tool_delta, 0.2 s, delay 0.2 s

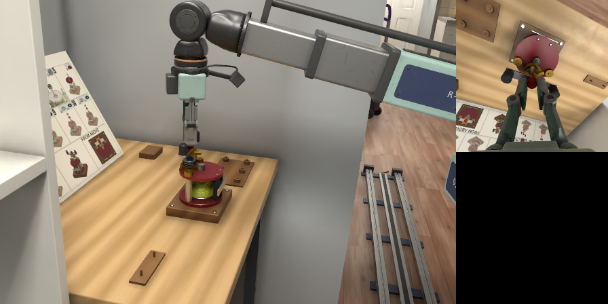R -64 311 874, 0 100 0, 19 0 -98, 16. Base. Camera 466, 2 36 93, 100 -4 0

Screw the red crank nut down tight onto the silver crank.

R500500500500500500515 B500500500
